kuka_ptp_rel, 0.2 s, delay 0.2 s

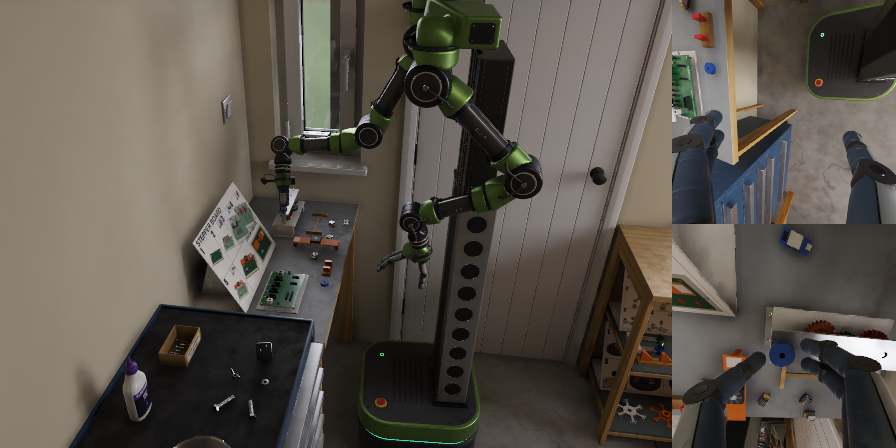R joints 6 19 62 35 -91 74, 564 -216 926, 1 -6 -100, 13 -99 6, 37, tips 0 -29 145, 12 26 146, -12 26 146. L joints -9 -54 120 4 -83 1, 114 201 927, 38 -11 -92, -92 9 -39, 126, tips 0 75 145, 12 -74 147, -12 -74 147. Torso joints 841. Base. Camera 201 1791 2083, 7 -85 -52, -100 -8 0

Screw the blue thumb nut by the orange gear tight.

R: PTP_REL {A1 -2.49, A2 2.91, A3 -4.88, A4 -12.95, A5 -4.80, A6 -22.67}
R: GRIP(37.0)
L: PTP_REL {A1 -0.17, A2 0.01, A3 0.00, A4 0.05, A5 0.00, A6 0.16}
